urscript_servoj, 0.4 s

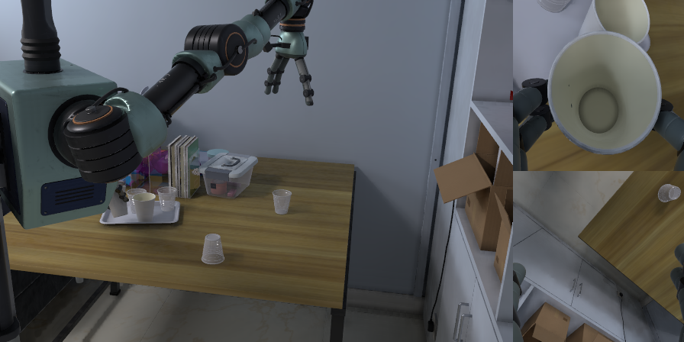R joints 107 -22 9 7 -114 -66, 623 8 564, 0 0 -100, 0 100 0, 126, tips 0 -75 146, 12 74 147, -12 74 147. L joints -32 70 72 -49 23 -115, 412 649 104, 65 -5 -76, 44 -79 43, 54, tips 0 39 145, 12 -33 146, -12 -32 146. Torso joints 785. Camera -225 -1078 851, 54 77 -33, 82 -56 2
servoj([1.8625, -0.3923, 0.1530, 0.1207, -1.9921, -1.1441]) # right
rq_move(0) # right
set_thumb([0.000, -0.075, 0.146]) # right
set_index([0.012, 0.074, 0.147]) # right
set_middle([-0.012, 0.074, 0.147]) # right
servoj([-0.5668, 1.2263, 1.2502, -0.8606, 0.3989, -2.0084]) # left
rq_move(145) # left
set_thumb([0.000, 0.039, 0.145]) # left
set_index([0.012, -0.033, 0.146]) # left
set_middle([-0.012, -0.032, 0.146]) # left
set_torso([0.785])

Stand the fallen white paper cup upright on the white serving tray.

servoj([-0.5121, 1.1880, 1.1872, -0.9180, 0.3901, -2.1816]) # left
rq_move(175) # left
set_thumb([0.000, 0.034, 0.146]) # left
set_index([0.012, -0.030, 0.146]) # left
set_middle([-0.012, -0.028, 0.146]) # left
